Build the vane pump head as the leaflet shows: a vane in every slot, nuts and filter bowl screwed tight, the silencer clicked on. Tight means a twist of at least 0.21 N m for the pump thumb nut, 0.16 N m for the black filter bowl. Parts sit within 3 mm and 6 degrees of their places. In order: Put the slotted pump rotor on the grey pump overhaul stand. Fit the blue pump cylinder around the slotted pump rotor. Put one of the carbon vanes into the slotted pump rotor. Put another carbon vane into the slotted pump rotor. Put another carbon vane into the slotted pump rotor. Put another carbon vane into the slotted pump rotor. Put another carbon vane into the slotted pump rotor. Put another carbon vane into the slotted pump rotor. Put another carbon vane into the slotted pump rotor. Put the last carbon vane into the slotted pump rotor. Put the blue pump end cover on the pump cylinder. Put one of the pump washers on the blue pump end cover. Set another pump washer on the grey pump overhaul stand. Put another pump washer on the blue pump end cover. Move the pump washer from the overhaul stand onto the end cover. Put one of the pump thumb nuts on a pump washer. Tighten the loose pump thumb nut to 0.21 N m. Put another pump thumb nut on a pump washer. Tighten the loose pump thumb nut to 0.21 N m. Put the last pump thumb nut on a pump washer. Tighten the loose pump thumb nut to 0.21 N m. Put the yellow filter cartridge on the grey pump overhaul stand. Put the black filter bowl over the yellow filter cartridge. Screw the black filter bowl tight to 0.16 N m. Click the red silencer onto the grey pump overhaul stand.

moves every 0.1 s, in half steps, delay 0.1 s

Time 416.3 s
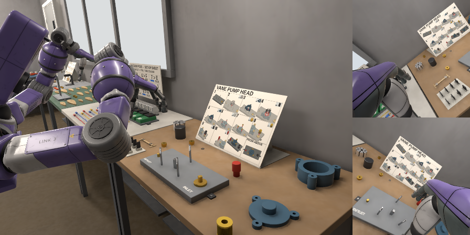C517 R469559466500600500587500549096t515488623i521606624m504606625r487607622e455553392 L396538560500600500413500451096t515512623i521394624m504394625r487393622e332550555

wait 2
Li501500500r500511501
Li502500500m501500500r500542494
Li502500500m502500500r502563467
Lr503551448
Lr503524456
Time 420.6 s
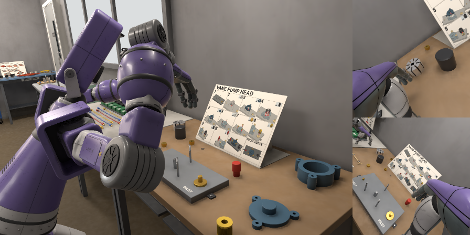C517 R502547431500600500558500581096t515488623i521606624m504606625r487607622e485554363 L464604593500600500418500443090t515506624i523401625m506400625r490460566e373567584

B559497501
B552497500
B545498500
B537498501
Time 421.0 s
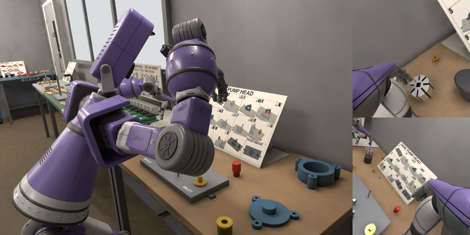C517 R523547442500600500558500582096t515488623i521606624m504606625r487607622e506554373 L486604604500600500418500442090t515506624i523401625m506400625r490460566e393567594

B527499501
B517499500
hold
hold
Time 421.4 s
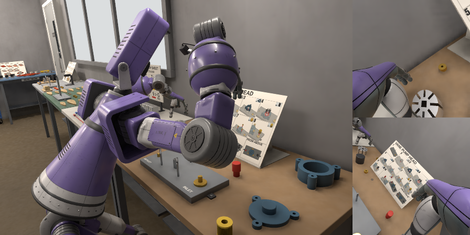C517 R533548447500600500558501582096t515488623i521606624m504606625r487607622e513554377 L495605609500600500418499442090t515506624i523401625m506400625r490460566e400567598

hold
hold
hold
hold
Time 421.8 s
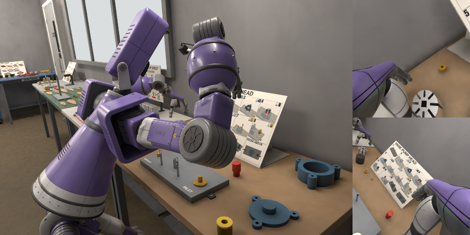C517 R532547446500600500558500582096t515488623i521606624m504606625r487607622e512554377 L494604609500600500418500442090t515506624i523401625m506400625r490460566e400567598

hold
L500504500
L500522494
L500542489
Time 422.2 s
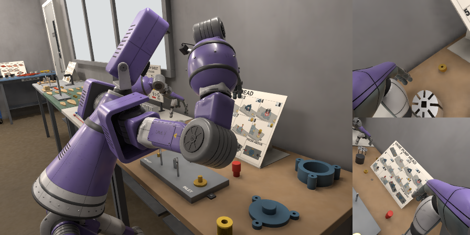C517 R532547446500600500558500582096t515488623i521606624m504606625r487607622e512554377 L495606608500600500418500442090t515506624i523401625m506400625r490460566e400568598

L498556488500502500500
L499558493
L500552496
L503540497
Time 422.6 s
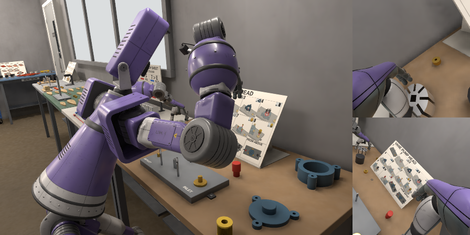C517 R532547446500600500558500582096t515488623i521606624m504606625r487607622e513554377 L494617607500600500418500443090t515506624i523401625m506400625r490460566e399570597

L503522499
hold
hold
hold
Lt500497500i500503500m500503500
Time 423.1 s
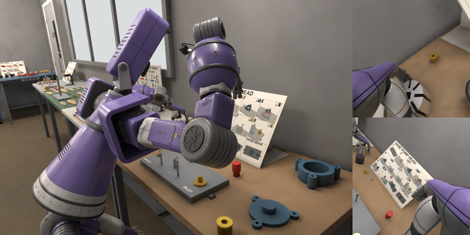C517 R532547446500600500558500582096t515488623i521606624m504606625r487607622e513554377 L495620607500600500418500443090t515506624i523401625m506401625r490460566e399571597

Lt500495500i500505500m500505500
Lt500495500i500505500m500505500
Lt500495500i500504500m500505500
Lt500495500i500505500m500505500
Lt500495500i500505500m500505500
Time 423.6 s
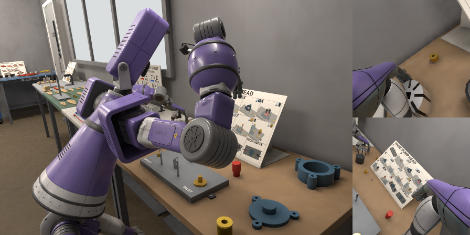C517 R532547446500600500558500582096t515488623i521606624m504606625r487607622e513554377 L495620607500600500418500443077t515499624i523407625m506407625r490460566e399571597

Lt500495500i500505500m501505500
Lt500495500i500505500m501505500
Lt500495500i500505500m500501500
Lt500494500i500502500m500503500
Lt501479499i500509500m500510499r500500497
Lt502465495i499517499m500518497
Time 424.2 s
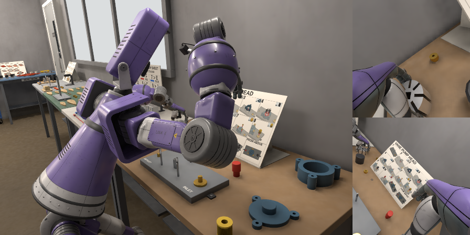C517 R532547446500600500558500582096t515488623i521606624m504606625r487607622e513554377 L495620607500600500418500443066t515494624i524413625m506412625r490460566e399571597

Lt502460492i499520498m499520496r500500497
Lt503459492i498521498m499521496r500500497
Lr500500497
Lt503460491r500500497
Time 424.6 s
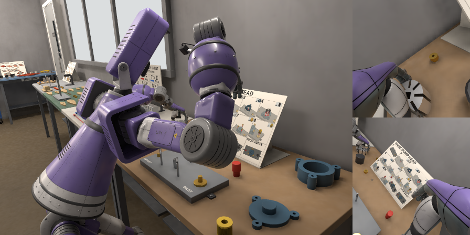C517 R532547446500600500558500582096t515488623i521606624m504606625r487607622e513554377 L495620607500600500418500443064t515492625i524414625m506413625r490460561e399571597

Lr500500497
L500498500
L498482499500504500500r500499497
L498462499500510500500
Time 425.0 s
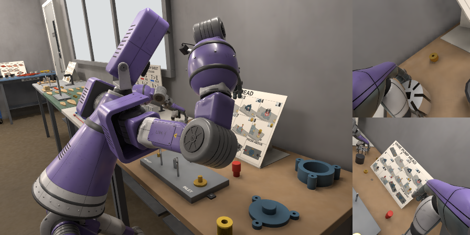C517 R532547446500600500558500582096t515488623i521606624m504606625r487607622e513554377 L494620606499600499417499444064t515492625i524414626m506412625r490459558e399571597

L500438496501520498500
L499422487501532498500r500499499
L499424471501538498500
L499434461500538500500
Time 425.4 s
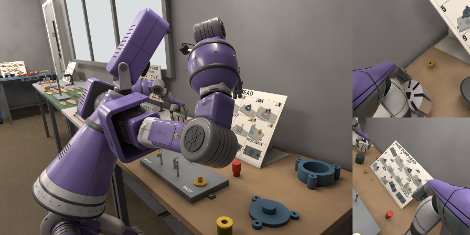C517 R532547446500600500558500582096t515488623i521606624m504606625r487607622e513554377 L494607604500600500408500462064t516492625i523414626m506412625r490458556e397567597

L500448448500538500500
L500458437500538500500
L499470430500538500500
L497478429500538500500
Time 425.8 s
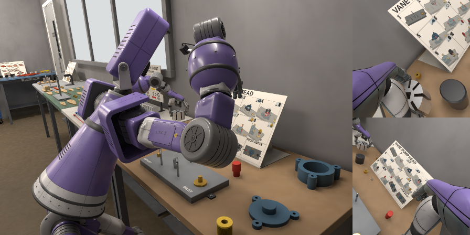C517 R532547446500600500558500582096t515488623i521606624m504606625r487607622e513554377 L494599591500600500401500488064t516492625i523414626m506412625r490458556e397566597

L496486431500538500500
L496488433498538499500
L496490433498538499500e507498503
L496494431500538500500e511498505
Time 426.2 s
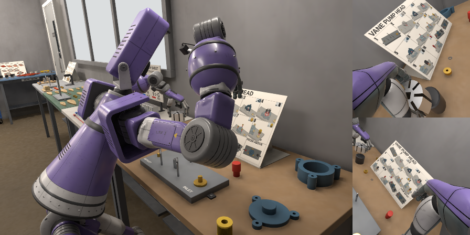C517 R532547446500600500558500582096t515488623i521606624m504606625r487607622e513554377 L493598577500600500401500517064t516492625i524414626m506412625r490458556e399566598

L496496431500538500500
L495496429499538502500t501460491m501521495r499499500
L495494429499538502500
L497494429500538500500
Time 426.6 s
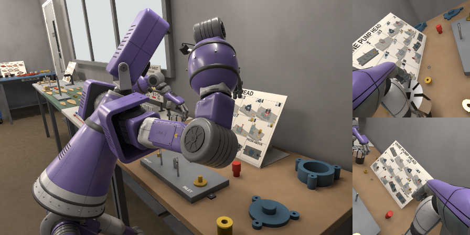C517 R532547446500600500558500582096t515488623i521606624m504606625r487607622e513554377 L492598562500600500410500543064t515492625i524414626m507412625r489457556e404567599

L497494429498538499500
L497496429498538499500
L498494428500538500500
L500494428500538500500
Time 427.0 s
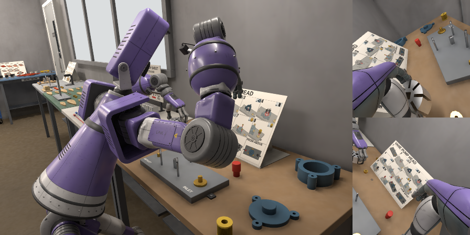C517 R532547446500600500558500582096t515488623i521606624m504606625r487607622e513554377 L492598547500600500425500567064t515492625i524414626m507412625r489457556e414570599

L502494427500538500500
L502494427500538500500
L500494428500538500500e571508491
L497496425499538502500e572506489
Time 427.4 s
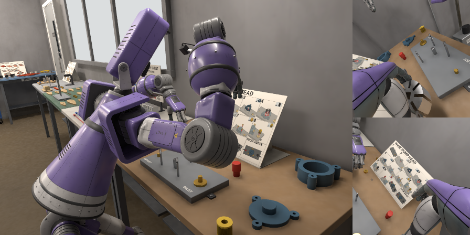C517 R532547446500600500558500582096t515488623i521606624m504606625r487607622e513554377 L492598532500600501447500585064t515492625i524414626m507412625r489457556e428573598

L495496429498538499500e570506484
L498494432498538499500e571508482
L497492434500538500500e575506475
L496492431500538500500e578504470
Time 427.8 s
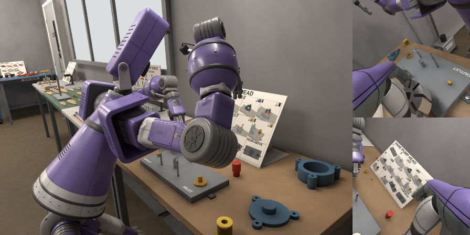C517 R532547446500600500558500582096t515488623i521606624m504606625r487607622e513554377 L491598518500600500472500596064t515492625i524414626m507412625r489457556e443575594

L496490427498538499500t503460491e577502465
L499492426500538500500e579502462
L497496429500538500500e578502453
L493498428500538500500e573504450
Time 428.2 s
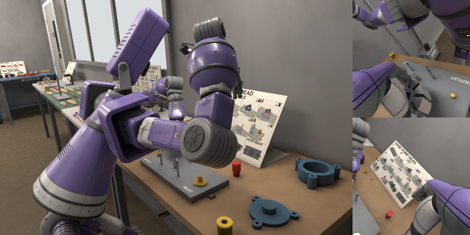C517 R532548446500600500558500582096t515488623i521606624m504606625r487607622e513554377 L491597502500600500500500600064t515492625i524414626m507412625r489457556e460576586

L492496432498538499500e567500448
L493494430498538499500e567496444
L495498429500538500500e566498436
L496502431500536500500e558502433
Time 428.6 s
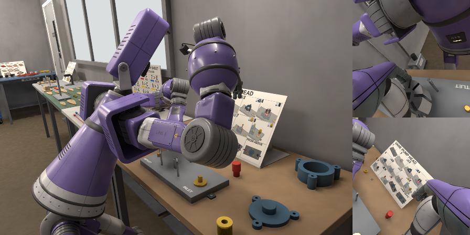C517 R532547446500600500558500582096t515488623i521606624m504606625r487607622e513554377 L490598488500600500528500596064t515492625i524414626m507412625r489457556e474576573

L495514444498530499500t504460491e540512445
L496522464498522499500e524514464
L498516484e509510484
Le503500497
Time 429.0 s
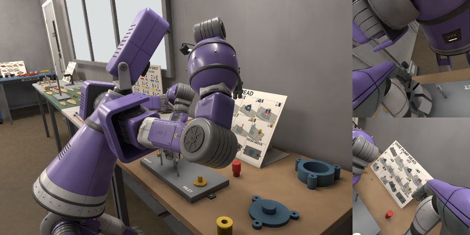C517 R532548446500600500558500582096t515488623i521606624m504606625r487607622e513554377 L489602479500600500543500590064t516492625i524414626m507412625r489457556e480579565

hold
L498494499500500500500
L500494500
L503498503500502496500
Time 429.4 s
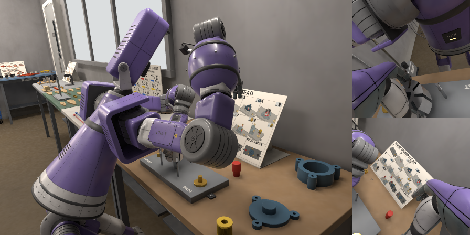C517 R532547446500600500558500582096t515488623i521606624m504606625r487607622e513554377 L489602479500600500543500590064t516492625i524414626m507412625r489457556e480579565

L506500507497504492500
L504502506
L501502503499500497500
L500504500
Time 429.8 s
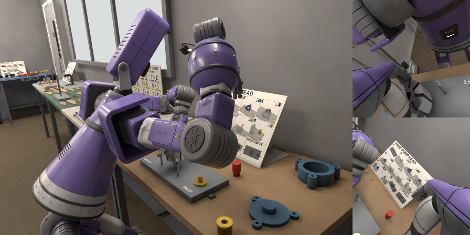C517 R532547446500600500558500582096t515488623i521606624m504606625r487607622e513554377 L490604480504600498545500590064t516492625i524414626m507412625r489457556e479580566

L500504500
L502504501
L502506501
L502506501
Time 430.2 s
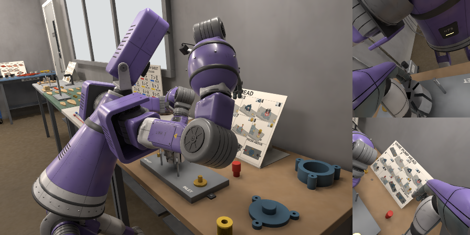C517 R532547446500600500558500582096t515488623i521606624m504606625r487607622e513554377 L490605480503600498545500589064t517492625i524414626m507412625r489457556e478581566

L501508503
L501508503
L501508503
L501508503
